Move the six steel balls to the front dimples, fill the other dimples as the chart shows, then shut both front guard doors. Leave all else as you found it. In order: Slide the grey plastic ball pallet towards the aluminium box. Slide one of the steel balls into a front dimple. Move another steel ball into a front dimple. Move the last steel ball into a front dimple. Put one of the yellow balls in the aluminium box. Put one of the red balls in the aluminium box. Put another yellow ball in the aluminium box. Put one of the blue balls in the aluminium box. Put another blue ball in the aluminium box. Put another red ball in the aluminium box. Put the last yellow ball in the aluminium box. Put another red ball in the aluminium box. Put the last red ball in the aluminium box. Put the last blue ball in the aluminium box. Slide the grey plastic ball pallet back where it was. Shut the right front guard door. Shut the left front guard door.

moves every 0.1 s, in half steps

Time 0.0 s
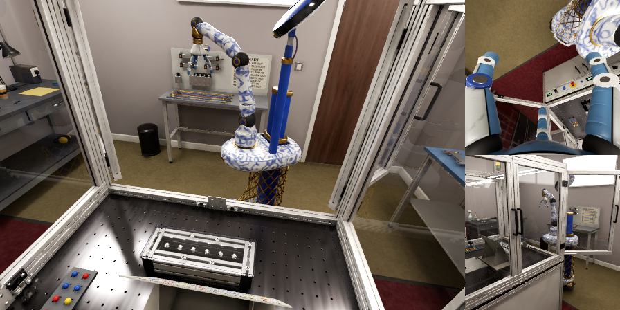C531 R452582631500600500535500406142t500418647i571541647m429541647e513559596

hold
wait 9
R498508494t500505500i496498500m504498500
R492518485498502501500
R485532473498506504500i496498500m504498500
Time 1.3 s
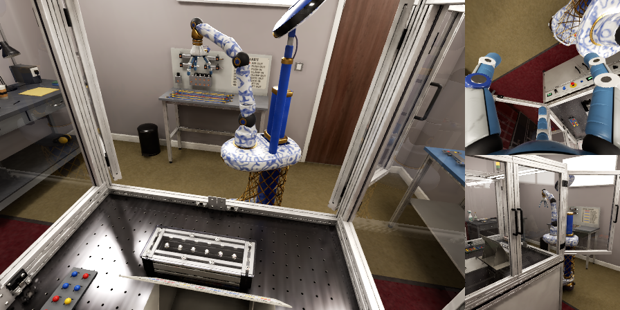C531 R451584629500600499535500406140t500422647i567539647m433539647e514559595

R480546462497508505500t500503500i497498500m503498500
R472564447495508507500t500502501i496498501m504497501
R466578437495510510500t500514503i481489504m519489504
R462588429495512510500t500501500i499500500m501500500
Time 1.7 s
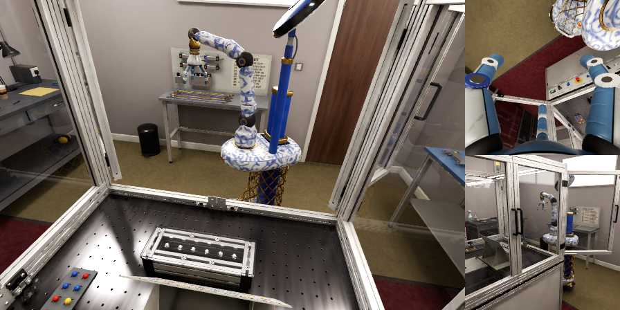C531 R445597619495600497529498404126t500427648i561535648m439535648e520558591

R462590427495512510500t500510502i486492502m514492502
R461592425495512512500t500494498i509505497m491505497
R461592425495514512500
R461592425494514511500
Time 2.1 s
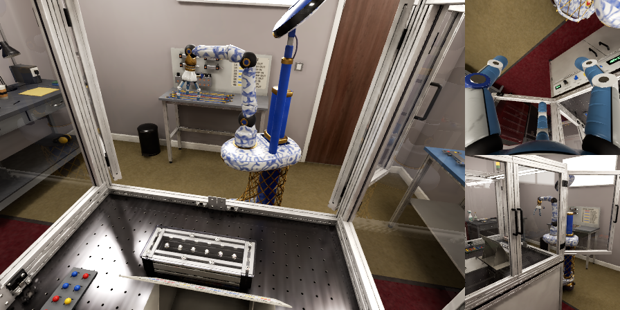C531 R437617603488599494520497402124t500428648i560535648m440534648e523557588

R460592426494512511500
R461590428494512511500
R464584431494512511500
R470572441495510510500
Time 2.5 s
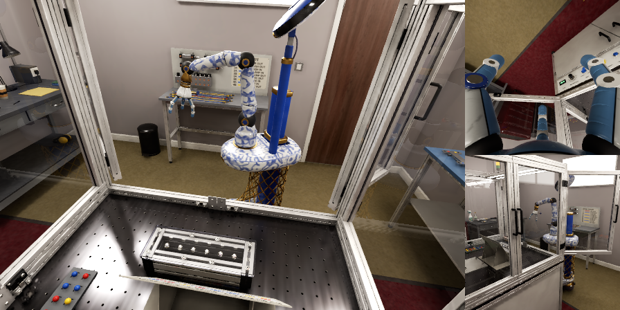C531 R429636588481598492511494401132t500426647i564537647m436537647e520558588

R475558453497508508500
R482540468498506507500
R489522481497504505500
R495510491
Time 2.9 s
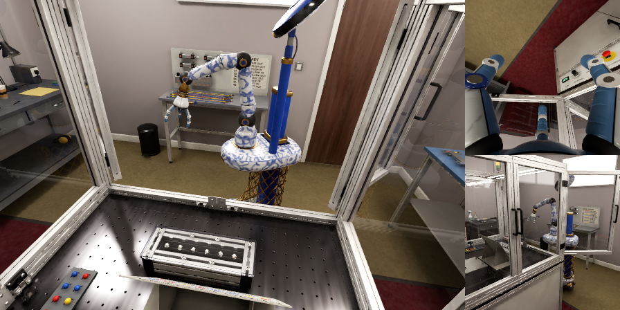C531 R425645580476597491507492401132t500426647i564537647m436537647e516558588

hold
hold
hold
B501500502
B504499508
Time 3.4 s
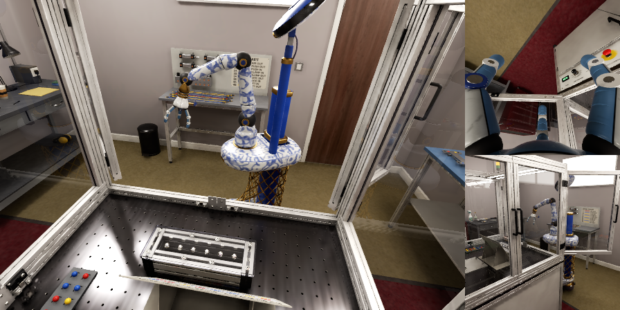C531 R424646580476597490507492401132t500426647i564537647m436537647e516558588

B509497517
B514495526
B519494535
B523493543
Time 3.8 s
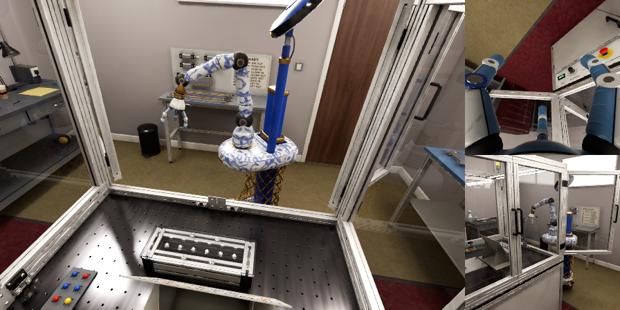C531 R420646571476597489514492401132t500426647i564537647m436537647e510558585

B527491551
B531490559
B535490565
B538489571
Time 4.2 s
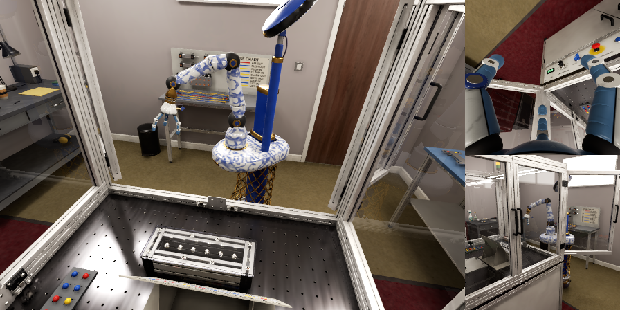C531 R412646549479597485530492405132t500426647i564537647m436537647e499558579

B540488575
B543488580
B545488582
B546488584
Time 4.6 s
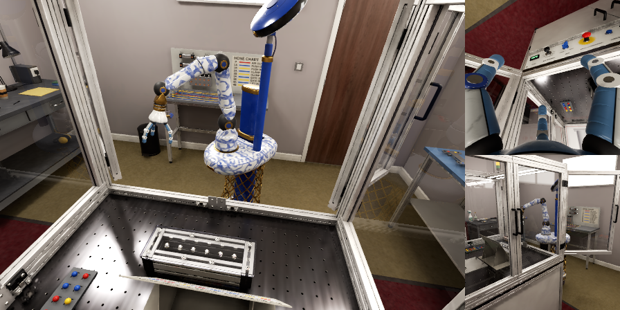C531 R407646518483597480551492414132t500426647i564537647m436537647e485558566

B545487584
B545487583
B544488583
B543489579
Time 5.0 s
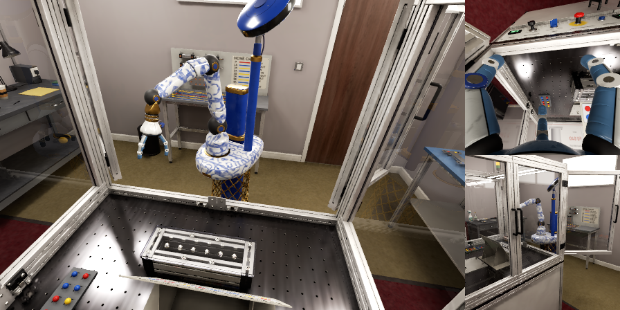C531 R409646483488597477571492430132t500426647i564537647m436537647e473558550

B541488576
B539488572
B535490566
B532491560
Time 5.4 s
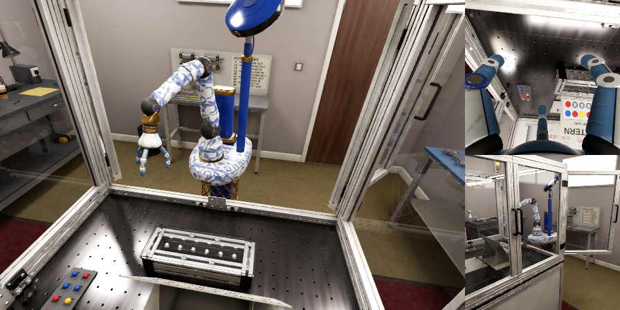C531 R419646455493597475584492446132t500426647i564537647m436537647e467558534

B528491553
B524492545
B520494537
B515495529
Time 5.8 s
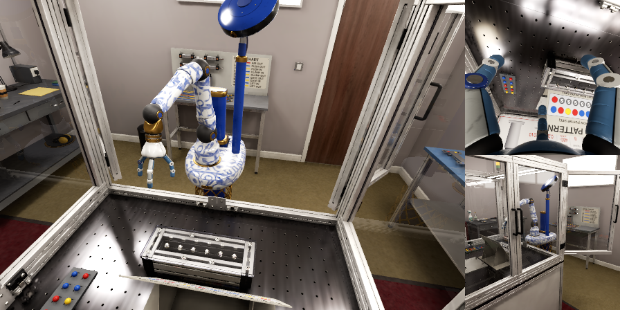C531 R428646439497597474591492458132t500426647i564537647m436537647e465558523

B510497519
B505498510
hold
hold
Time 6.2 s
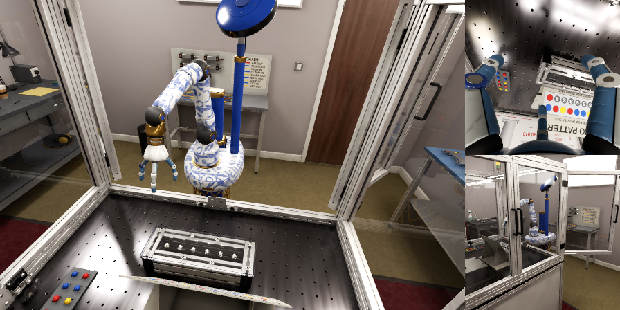C531 R431646434498597474592492462132t500426647i564537647m436537647e464558520

hold
hold
R492502491
R483504480497502500500
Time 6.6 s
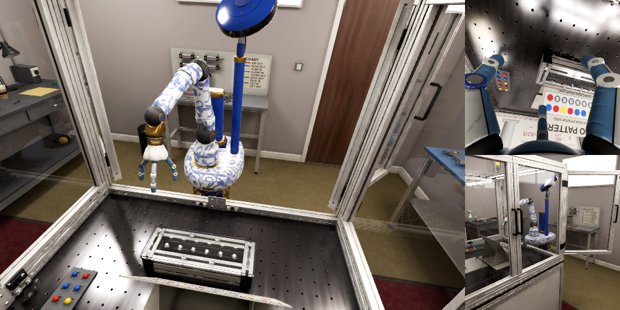C531 R430646434498597474592492462132t500426647i564537647m436537647e464558519

R466508461493504498500
R450514446490506498500
R431520425486508499500
R420524411484510500500
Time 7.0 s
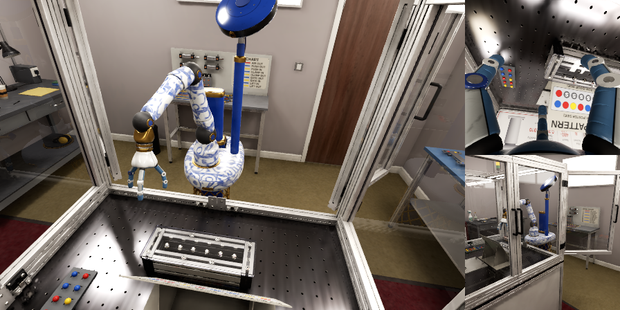C531 R420649422498595468590488459132t500426647i564537647m436537647e456561510

R413528403482510500500
R412532402482510500500
R412538402482510500500
R413542403482510500500
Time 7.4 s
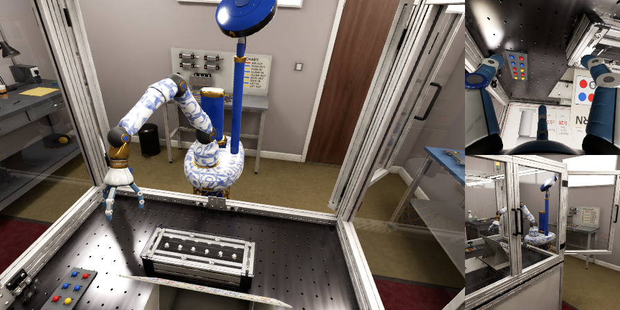C531 R402655402496591458587483454132t500426647i564537647m436537647e441571495

R414548405480510499500
R417552408480512499500
R423560415482510500500
R433564423482510500500
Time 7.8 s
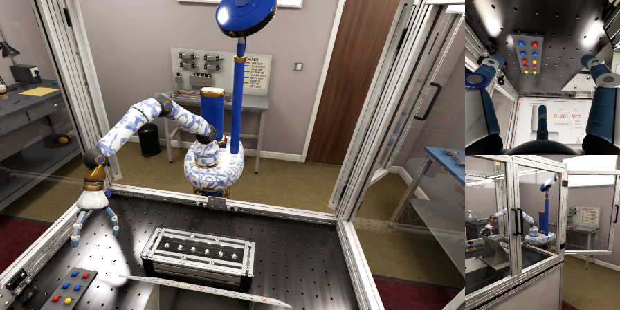C531 R384666382494586449583476451132t500426647i564537647m436537647e428589481

R445566437483510502500
R455566452484508500500
R468566464487506501500
R476562476489506502500
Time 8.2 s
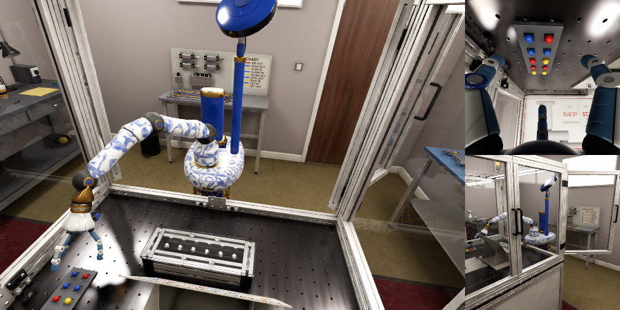C531 R374680372492581441581471449132t500426647i564537647m436537647e421605474

R488550484490506501500
R495540491
R497528497
R500518500498500501500
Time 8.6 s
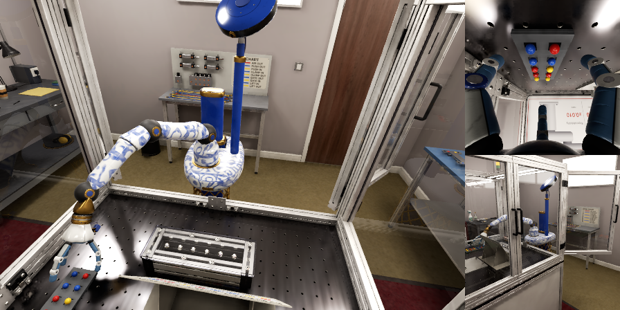C531 R373689369490578438579469448132t500426647i564537647m436537647e418611472

R500508500
hold
hold
hold
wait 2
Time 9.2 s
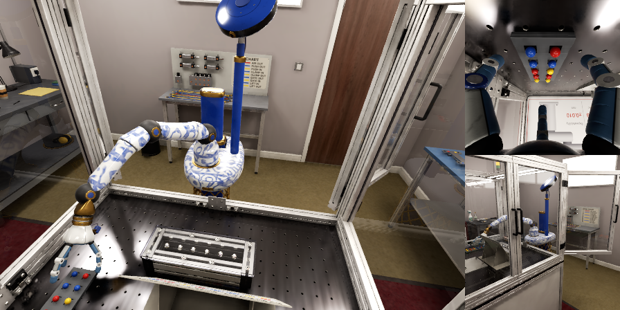C531 R373691369490578438580469448132t500426647i564537647m436537647e418612472

R500500494
R501504489
R501520489
R499532493500502500500
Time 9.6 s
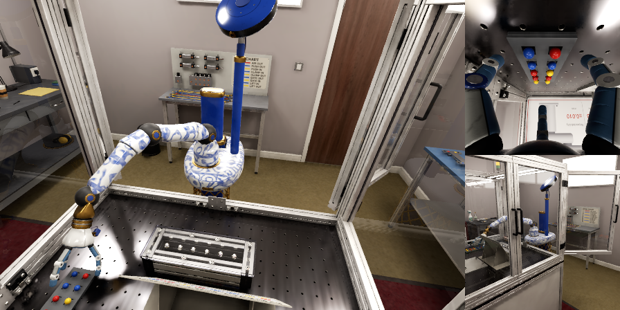C531 R373693367490578438579469448132t500426647i564537647m436537647e418614471

R497532497
R500526500
R500518500
R500512500
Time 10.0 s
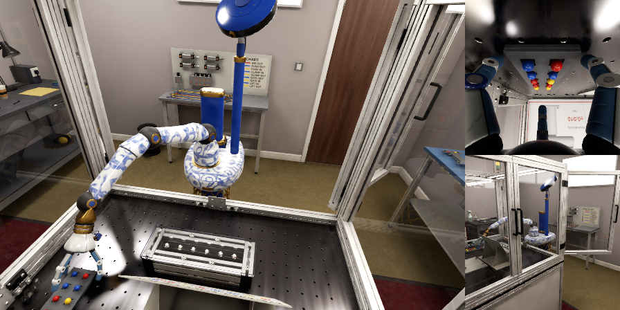C531 R372698367490578438579469447132t500426647i564537647m436537647e418618470

hold
hold
R500504503t500504500i498498500m502499500
R501504504t500509500i493496500m507496500
R501506504502500499500t500512500i490493500m510494500
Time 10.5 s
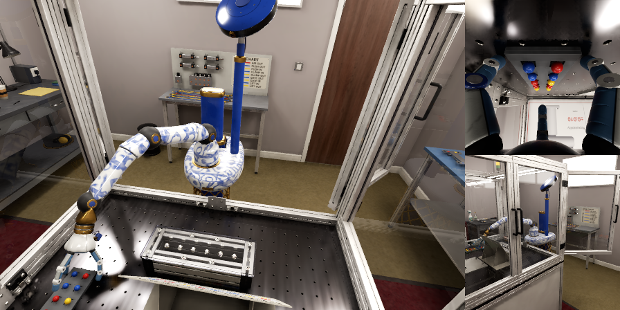C531 R372699367489578438579469447126t500430647i561537647m438535647e418618470

R501506504i490493500m510494500
Rt500506500i490493500m510494500
Rt500504500i496497500m509495500
Rt500494500i501500500m504498500
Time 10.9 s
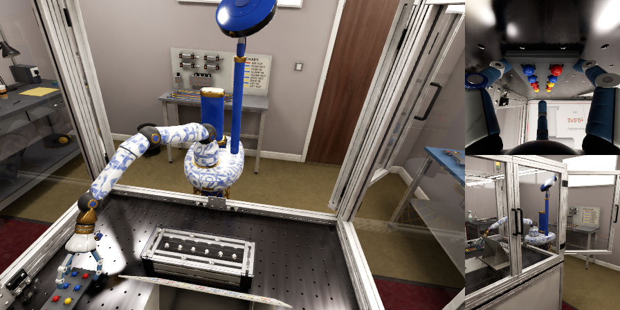C531 R373699368490578439579469447103t500438647i552531646m451528647e417618470

Rt500497500i497498500m502499500
R501500504502500499500t500503501i489493501m507496500
R502502509504500499500t500511501i482489500m515492499
R504500520506500498500t500513500i481488499m516491498
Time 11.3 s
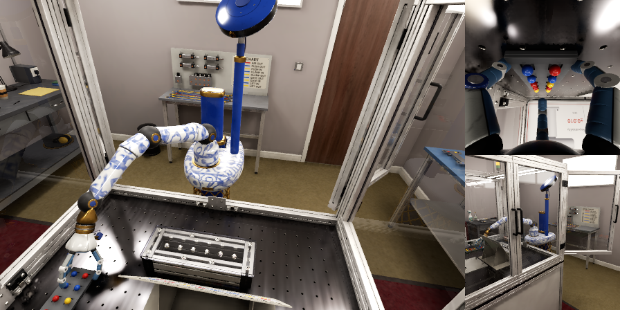C531 R373699369490579440579470447096t500438647i549530647m458524647e418617470

R508500530509500498500t500516499i479485497m516491497
R510500542513500497500t500519499i481482497m511493498
R515500551516500497500t500517499i483481497m506496499
R517500562520500496500t500513500i490481499m498501501
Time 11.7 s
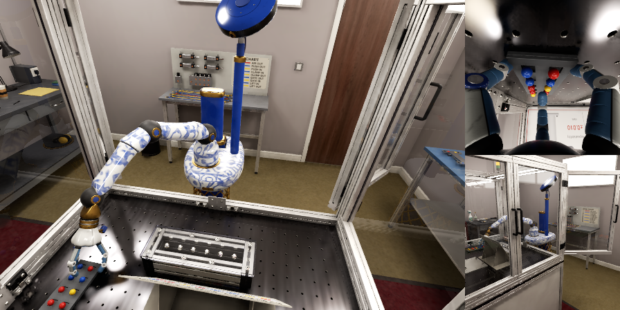C531 R375700377491584447579473445081t500440647i545533647m474515644e419610472

R518500572523500496500t500509500i493483499m493504502
R522502579524500495500t500507500i496485499m490506502
R524502585523500496500t500506500i496488499m491505501
R524500588516500497500t500506501i495491500m493504501
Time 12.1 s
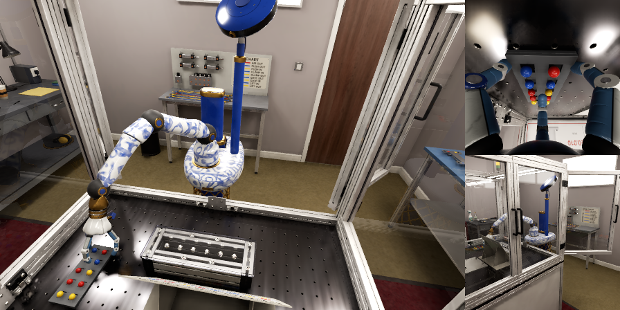C531 R380701394493591460578480441090t500438646i548531646m465520646e422600476

R524500591t500505500i495492500m495503500
R521498588i495493500m496503500
R520498584i496493500
R519498574t500506501i495492500m499500500
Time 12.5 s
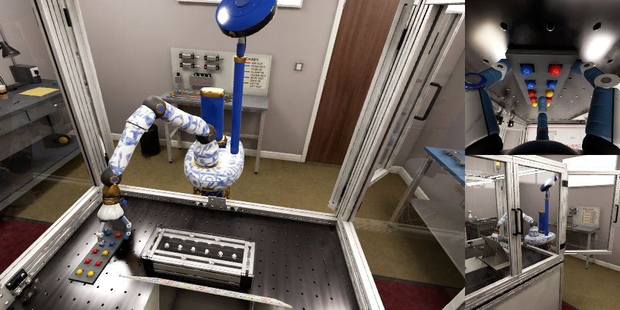C531 R384701413493592462578481440095t500438646i549531646m460523646e422589487

R517498565t500510501i491489500m504498500
R515500556t500512501i489488500m506496500
R512500548t500512500i488487499m507496499
R509498537t500510500i490488499m503498499
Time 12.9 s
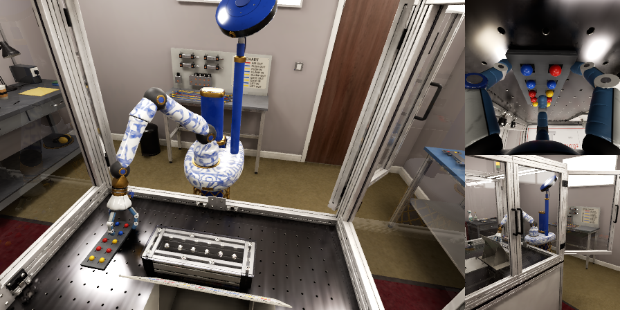C531 R388701425493593463578481440090t500438646i548531646m465520646e422583495

R508498530t500508500i493488500m499501500
R506498519t500507501i494490500m496503501
R502500511t500506501i495492500m495503501
Rt500505500i495493500m495502500
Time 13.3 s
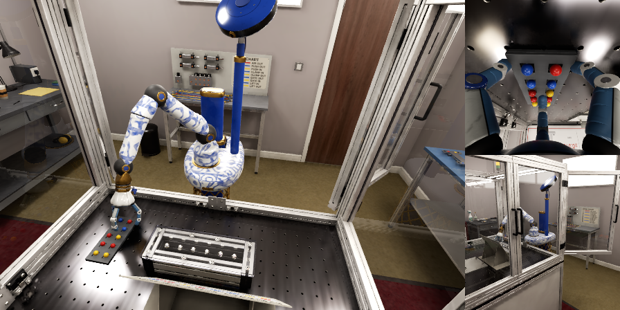C531 R389701429494593463578481440092t500438646i548530646m463522646e422582498

hold
Rt500506500i495492500m499500500
Rt500510501i491489500m504498500
R500498500t500508501i492492500
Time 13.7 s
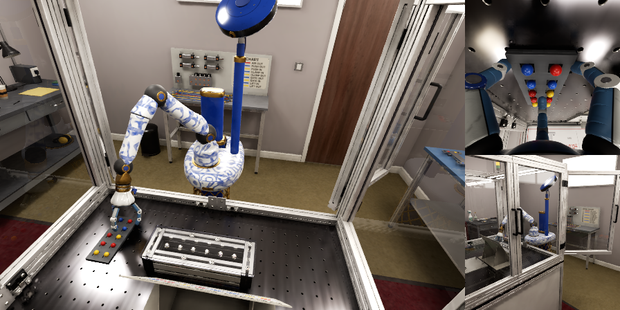C531 R389701430494593463578481440094t500438646i549531646m461522646e421582498

R502496499t500503500i498497500m501500500
R500496497t500499500i501500500m497502500
R499496496t500498500i501500500m495502500
R499496496t500498500i502501500m495502500
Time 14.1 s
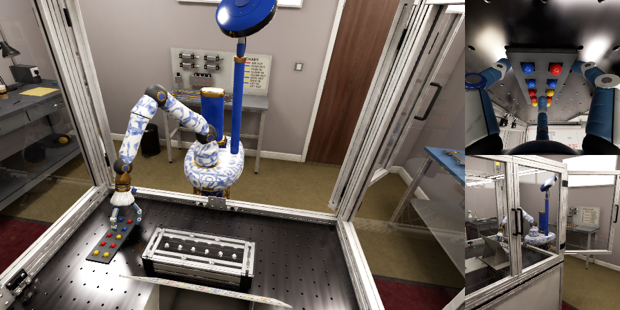C531 R389700429494593463578481440096t500436646i550532646m460523646e422582497

R500496497t500497500i502501500m496502500
Rt500496500i505502500m493504500
R500488500t500493500i510504500m485509500
R500476500t500489500i513506500m481512500
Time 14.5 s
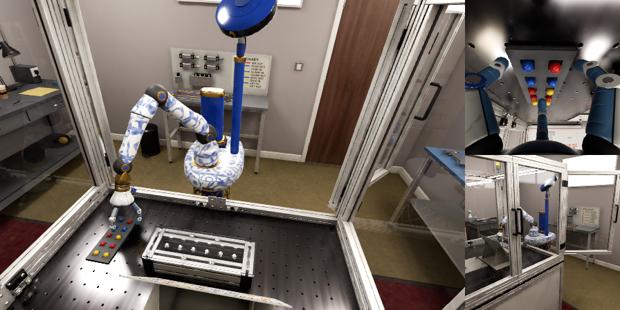C531 R389699429494593463578481440109t500432646i555534647m452527647e422581498

R503464500t500492500i509504500e522480504
R503456500503500500500t500498500i504501500
R506450498511498498500t500502500m497502500
R509446498520494499500t500503500
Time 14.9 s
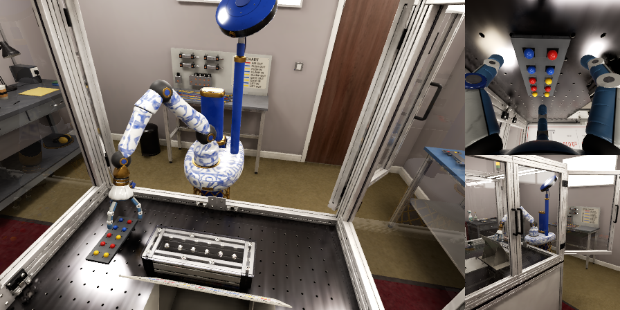C531 R389691429495594466578483440131t500426646i564537647m438536647e428577498

R520436496529492496500
R531430496536492495500
R541436499537494497500
R544454499533494498500
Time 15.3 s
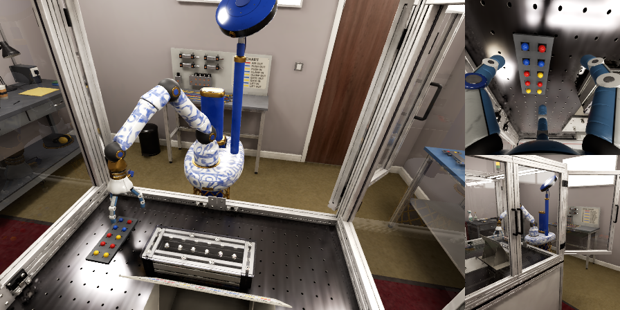C531 R395677429498599487581494442130t500427646i564537647m437537647e437574493

R537472497524494497500
R524486497516496497500
R513496499
R506498500503500500500
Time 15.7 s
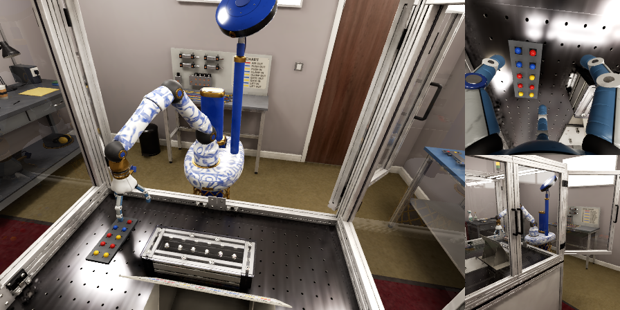C531 R401673429500600500582500443130t500427646i564537647m437537647e440574490

hold
R500500500
R500500500t500503500i498499500m502499500
R510498496500498500500t500508500i493496500m507496500
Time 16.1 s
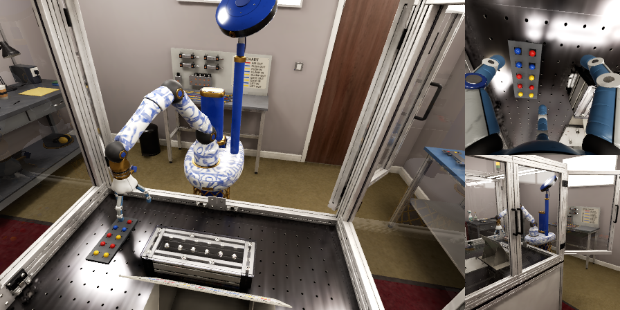C531 R401673429500600500582500443129t500428646i563537647m437536647e441574490

R523494490500494500500t500511500i490494500m510494500
R545490479500488500500t500510500i490494500m510494500
R567486468500484500500i490494500m510494500
R591480458500478500500t500504500i490494500m510494500
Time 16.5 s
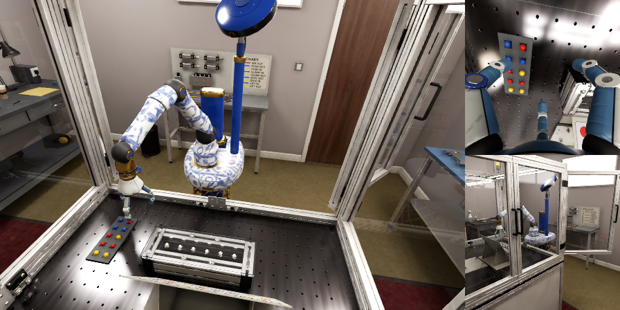C531 R410671425500600500587500450104t500440646i552530647m449530647e444573489

R608476451500474500500t500504500i490494500m510494500
R618476447500474500500t500506500i490494500m510494500
R623478446502472499500t500508500i490494496m510494495
R621478444500472497500t500509500i490494492m510494492
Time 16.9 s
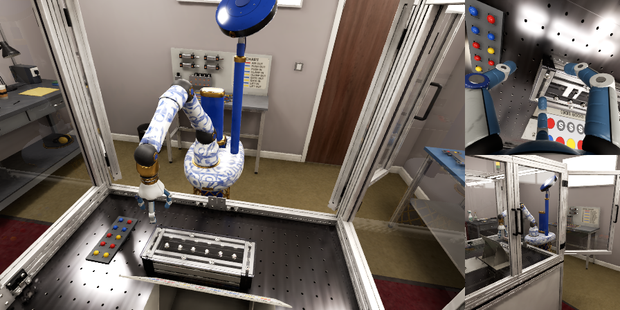C531 R435666414499600500595501468080t500446646i540523646m461522646e452572486

R621480444499472498500t500509500i490494489m510494488
R623484446499472498500t500510496i489494489m510494490
R623486446500472500500t500512492i490494494m510494494
R621490444500472500500t500512489i491495497m509495498
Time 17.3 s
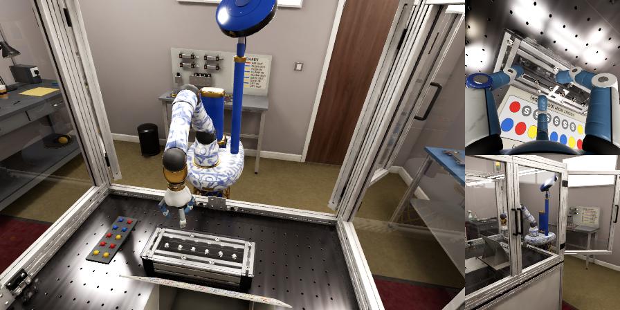C531 R461663402499600500599501488051t500459643i526515634m474515634e460576479

R620492446499472498500t500512490m505497499
R616498447499472498500t500509493i495497499m505497499
R608504451499474498500t500507497
R599510456499478498500t500505499i498499500m502499500
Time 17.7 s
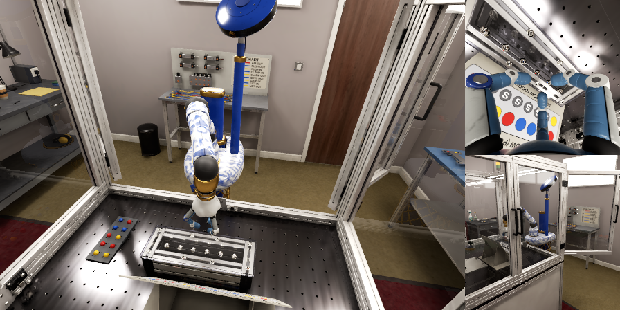C531 R485662390500600501600500508032t500472632i519511632m481511632e470585468

R589516459499480498500t500505500
R576524465497482500500t500505500
R564530470497484500500t500498500i498499499m503499499
R548534479499486498500t500499499i494497497m506497497
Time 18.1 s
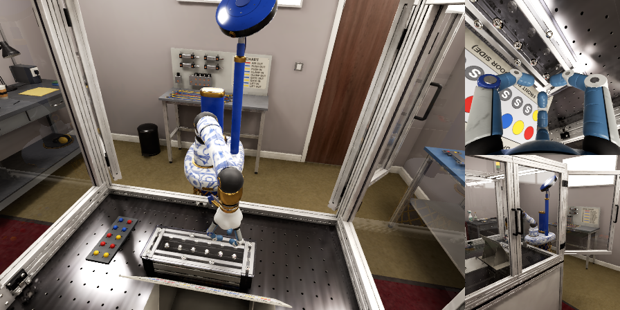C531 R502667383500600500598500522028t500477632i518511633m482511633e479597460

R535538485500488500500t500501500i500501500m499500500
R521536490500492500500i502501501m498501501
R513532494499494498500t500503501
R503522497
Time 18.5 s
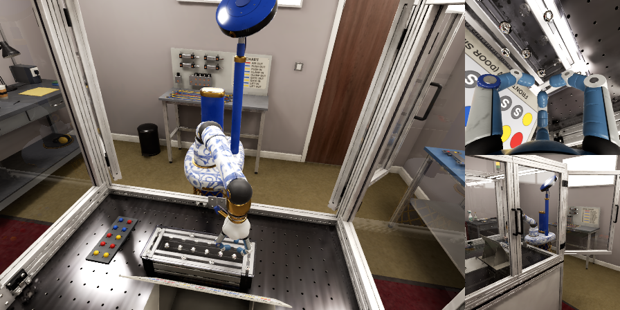C531 R507674380500600501596500528026t500478632i518511632m482510632e482603457

R500514500
R500506500
hold
hold
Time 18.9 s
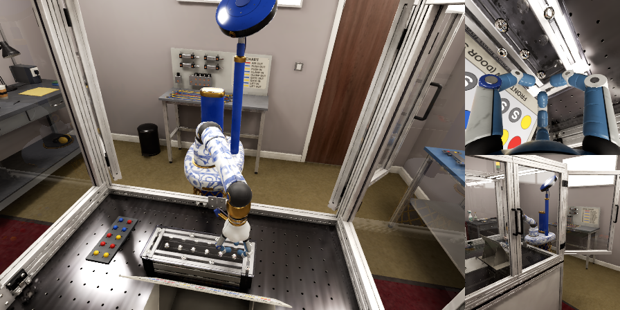C531 R508676380500600500596500529026t500479633i519511633m482511633e482603457

R500506497
R502516496
R502526496
R500530497
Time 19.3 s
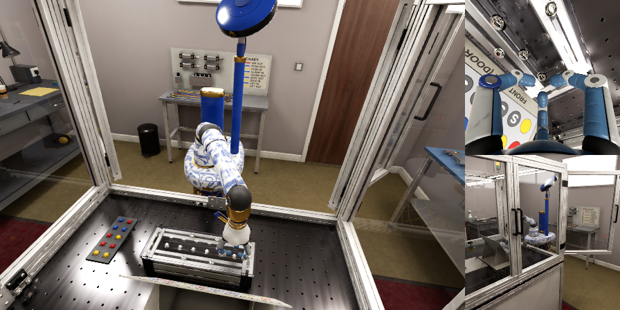C531 R508680380500600500596500529027t500479633i519511633m482511633e482605456

R500530497
R499526498
R500520500
R500516500
